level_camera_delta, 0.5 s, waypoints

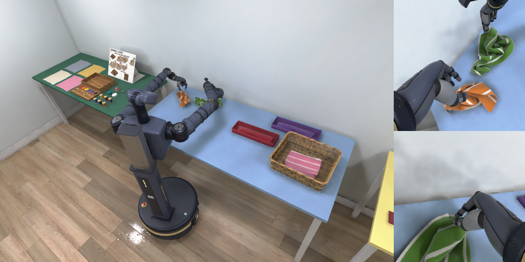R 64 1267 1756, -5 97 22, 97 -1 26, 0, tips 15 38 125, 16 52 126, 7 44 67, -10 42 59, -22 41 54. L -245 1184 1811, 5 100 -7, -87 0 -49, 18, tips 15 -24 124, 15 -70 125, 6 -43 74, -10 -40 66, -22 -40 59. Base. Camera 1336, -7 69 72, 99 10 0

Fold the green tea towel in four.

R513460463497486495500t501509498i501493498m500500499r500500500l501500500 L500500500500500500501t500500500i500499500m500500500r500500500l500500500 B500500500
